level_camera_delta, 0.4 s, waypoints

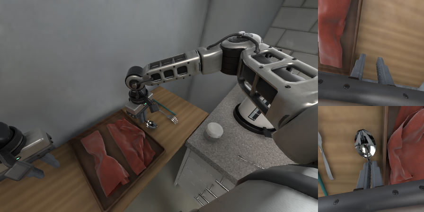R -72 413 330, 0 100 0, -55 1 -83, 5. L -307 350 108, 0 100 0, -70 0 -71, 26. Base. Head -22 45. Camera 442, 0 71 71, 100 0 0

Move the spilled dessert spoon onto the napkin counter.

R522472521500506500495 L500500500 E500500
